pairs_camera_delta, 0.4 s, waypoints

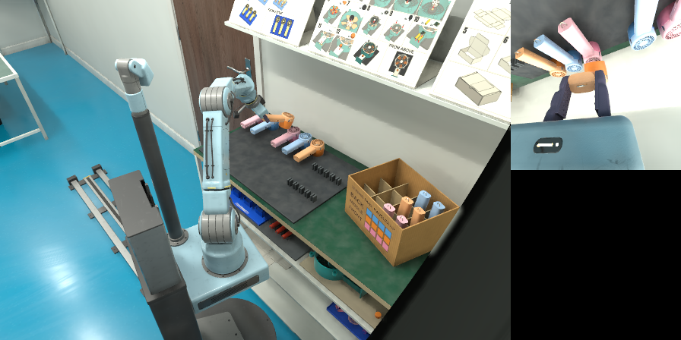R 33 -241 1734, 45 51 73, -46 -57 68, 35. Base. Camera 1085, -7 -78 -63

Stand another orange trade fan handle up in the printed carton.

position x=+24 y=+23 z=-92 rotation rx=-1.2 ry=+8.8 rz=+27.7 grip=-9 | base forward=+0 left=+0 turn_left=+0.0
